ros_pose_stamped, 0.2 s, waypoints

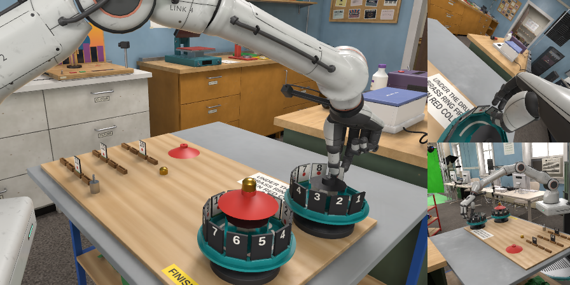R 869 131 127, 6 6 -100, 82 57 8, 16, tips 21 48 177, 34 86 179, 9 85 178, -14 57 92, -30 56 84. Base. Camera 335 -515 465, 29 89 -34, 95 -31 2
pose: {position: {x: 0.8691, y: 0.1312, z: 0.1275}, orientation: {x: 0.461, y: 0.886, z: 0.041, w: 0.012}}
gripper: {position: 0.0162}
thumb: {thumb_x: 0.0213, thumb_y: 0.0476, thumb_z: 0.1768}
index: {index_x: 0.0339, index_y: 0.0855, index_z: 0.1786}
middle: {middle_x: 0.0091, middle_y: 0.0847, middle_z: 0.1780}
ring: {ring_x: -0.0139, ring_y: 0.0566, ring_z: 0.0917}
little: {little_x: -0.0303, little_y: 0.0555, little_z: 0.0838}
base: {forward: 0.0000, left: 0.0000, turn_left: 0.000}

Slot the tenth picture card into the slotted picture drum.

pose: {position: {x: 0.8627, y: 0.1437, z: 0.1675}, orientation: {x: 0.461, y: 0.886, z: 0.041, w: 0.012}}
gripper: {position: 0.0164}
thumb: {thumb_x: 0.0213, thumb_y: 0.0477, thumb_z: 0.1769}
index: {index_x: 0.0340, index_y: 0.0847, index_z: 0.1787}
middle: {middle_x: 0.0091, middle_y: 0.0848, middle_z: 0.1780}
ring: {ring_x: -0.0140, ring_y: 0.0567, ring_z: 0.0925}
little: {little_x: -0.0300, little_y: 0.0556, little_z: 0.0833}
base: {forward: -0.0006, left: 0.0002, turn_left: 0.000}
